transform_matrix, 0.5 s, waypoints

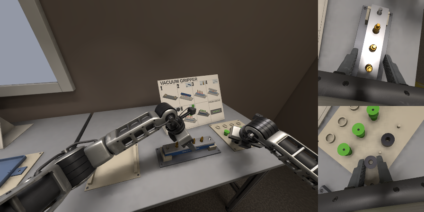R 449 -433 26, 46 -32 -83, -58 -82 0, 25. L 436 -179 62, 8 -55 -83, -99 -13 -1, 54. Base. Camera 130 -10 434, 86 -10 -50, -11 -99 0
right matrix: 0.672 -0.579 0.462 0.449 -0.479 -0.815 -0.325 -0.433 0.565 -0.004 -0.825 0.026; gripper: 0.025
left matrix: 0.108 -0.991 0.078 0.436 -0.827 -0.134 -0.547 -0.179 0.552 -0.005 -0.834 0.062; gripper: 0.054
base: 0.000 0.000 0.000

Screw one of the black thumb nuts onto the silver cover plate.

right matrix: 0.818 -0.110 0.564 0.444 -0.095 -0.994 -0.056 -0.325 0.567 -0.008 -0.824 0.087; gripper: 0.000
left matrix: 0.364 -0.900 0.240 0.427 -0.755 -0.436 -0.490 -0.109 0.545 -0.003 -0.838 0.100
